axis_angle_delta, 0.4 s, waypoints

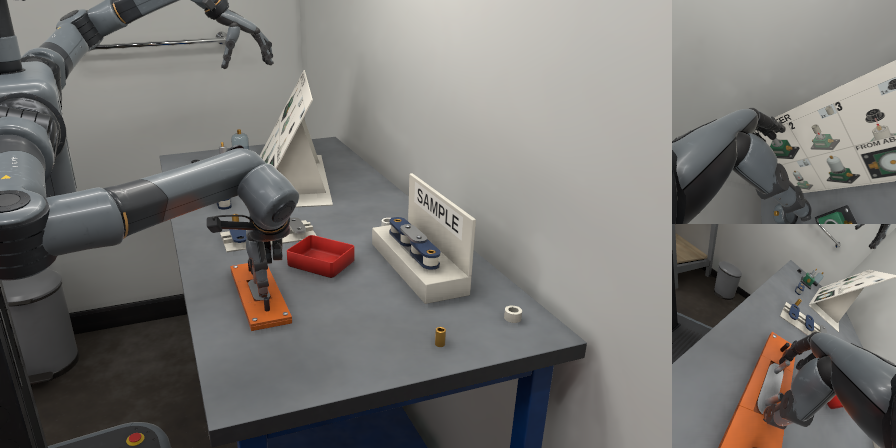R 405 -346 37, -2 0 -100, 25 97 -1, 43, tips 17 6 123, 27 86 125, 6 45 64, -14 42 57. L 592 282 321, 1 0 -100, -100 0 -1, 96, tips 17 13 122, 29 -106 123, 6 -107 125, -18 -107 121. Base. Camera 140 -1280 560, 37 84 -40, 91 -41 -2

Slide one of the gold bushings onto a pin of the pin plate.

right position: 0.0 0.0 0.6; gripper: 4.7; thumb: 0.0 -0.3 0.0; index: 0.0 0.3 0.0; middle: 0.0 0.0 1.0; ring: 0.0 -0.2 0.9
left position: 0.0 0.0 0.0
base: 0.0 0.0 0.0
